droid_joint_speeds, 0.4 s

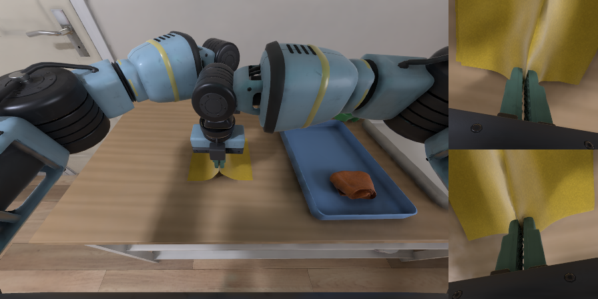R joints 137 12 -96 98 97 -85 88, 481 13 818, 5 0 -100, -3 -100 0, 4. L joints 132 3 -93 57 99 -92 -128, 616 9 821, -5 0 -100, 3 100 -1, 5. Torso joints 251. Base. Head 0 49. Camera 239 0 1148, 66 0 -75, 0 -100 0

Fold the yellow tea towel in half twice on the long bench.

[0.18, 0.00, 0.13, -0.04, 0.15, -0.16, -0.07, 1.00, 0.16, -0.06, 0.07, -0.15, 0.11, -0.19, -0.03, 1.00, 0.000, 0.000, 0.000, 0.000, 0.00, 0.00]
